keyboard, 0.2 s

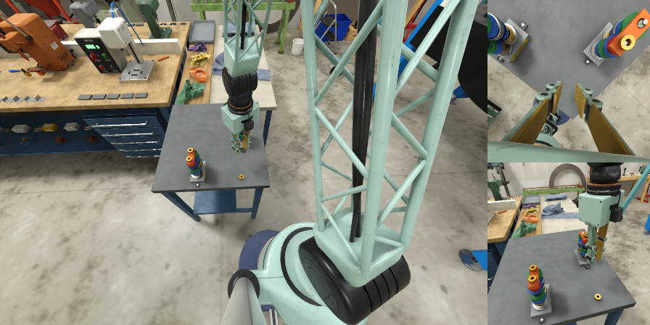R -9 630 461, 1 100 -1, 81 0 59, 34. Camera 793, 0 86 51, 100 0 0

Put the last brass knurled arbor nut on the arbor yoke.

> a1 f16 s17 q8 l1 x1
